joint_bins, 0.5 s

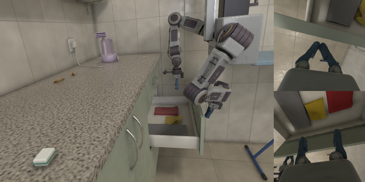R joints 120 20 16 131 25 9 -5, 263 -221 713, 0 -1 -100, 0 -100 1, 72. L joints 39 9 42 116 -44 99 -87, 97 37 616, 34 0 -94, -1 -100 0, 0. Torso joints 376. Base. Camera 272 1000 1115, 21 -92 -33, -98 -20 -9

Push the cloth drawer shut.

128 128 128 128 128 128 128 255 134 131 132 125 129 125 124 1 128 128 128 128
